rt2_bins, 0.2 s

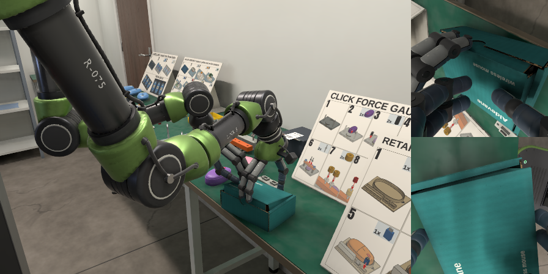R 528 47 69, -17 -5 -98, -95 -26 18, 110, tips 0 -62 146, 12 63 146, -12 66 146. L 481 97 98, 47 -48 -74, -27 72 -64, 21, tips 0 21 145, 12 -16 147, -12 -16 147. Base. Camera 154 -615 505, 30 89 -35, 94 -33 -5

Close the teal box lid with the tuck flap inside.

0 128 128 128 128 128 128 14 128 122 128 128 134 128 128 133 128 127 126 125 128 128 128 199 128 128 128 128 128 128 128 128 128 128 128 128
